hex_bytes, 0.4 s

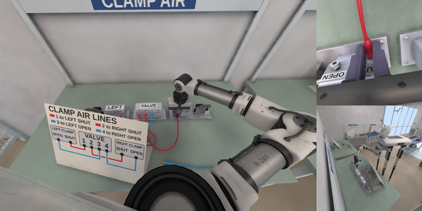R 105 559 418, 0 100 1, -100 0 -4, 12. Base. Head 16 49. Camera 624, 0 76 65, 100 0 0

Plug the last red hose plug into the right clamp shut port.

800800800800800800B9D7FB7FF7FE800800
